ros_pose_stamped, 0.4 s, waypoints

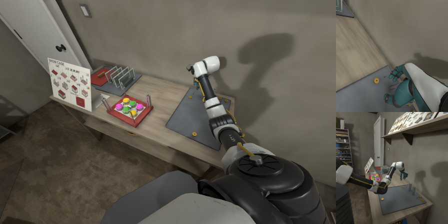R 564 -514 171, -2 0 -100, 89 -46 -2, 42, tips 15 19 125, 24 76 126, 6 75 126, -10 40 66, -21 40 59. Base. Camera 77 -41 637, 58 -30 -76, -45 -89 1
pose: {position: {x: 0.5637, y: -0.5144, z: 0.1709}, orientation: {x: -0.853, y: -0.521, z: 0.010, w: 0.006}}
gripper: {position: 0.0418}
thumb: {thumb_x: 0.0149, thumb_y: 0.0185, thumb_z: 0.1246}
index: {index_x: 0.0240, index_y: 0.0757, index_z: 0.1258}
middle: {middle_x: 0.0061, middle_y: 0.0750, middle_z: 0.1257}
ring: {ring_x: -0.0099, ring_y: 0.0399, ring_z: 0.0660}
little: {little_x: -0.0210, little_y: 0.0395, little_z: 0.0593}
base: {forward: 0.0000, left: 0.0000, turn_left: 0.000}

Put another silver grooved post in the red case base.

pose: {position: {x: 0.5193, y: -0.6634, z: 0.1461}, orientation: {x: -0.952, y: -0.305, z: 0.001, w: 0.001}}
gripper: {position: 0.0421}
thumb: {thumb_x: 0.0151, thumb_y: 0.0191, thumb_z: 0.1247}
middle: {middle_x: 0.0060, middle_y: 0.0747, middle_z: 0.1256}
ring: {ring_x: -0.0100, ring_y: 0.0399, ring_z: 0.0661}
little: {little_x: -0.0213, little_y: 0.0395, little_z: 0.0586}
base: {forward: -0.0001, left: 0.0000, turn_left: 0.000}
